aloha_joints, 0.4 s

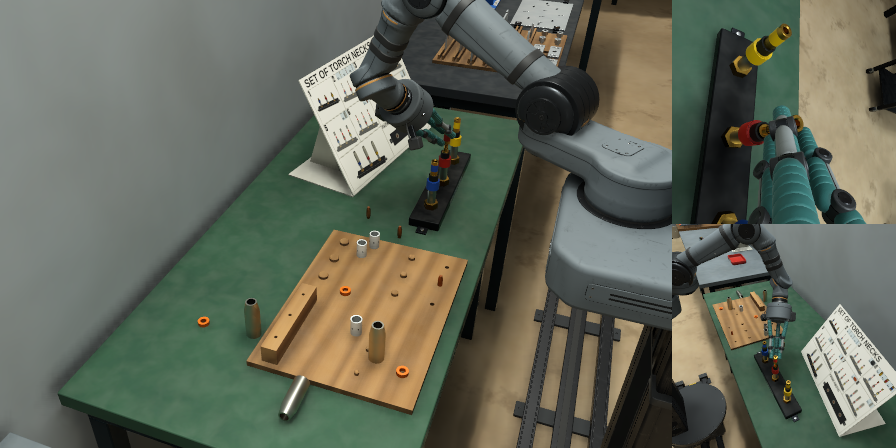R joints 30 -12 53 104 -81 67 45, 435 -391 157, -38 -65 -65, -32 -57 76, 19. Torso joints 872. Base. Camera 168 997 892, 29 -76 -58, -93 -36 0
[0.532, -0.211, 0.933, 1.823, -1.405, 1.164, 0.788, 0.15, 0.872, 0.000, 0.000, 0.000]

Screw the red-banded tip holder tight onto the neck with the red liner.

[0.533, -0.211, 0.938, 1.825, -1.402, 1.154, 0.796, 0.00, 0.872, 0.000, 0.000, 0.000]
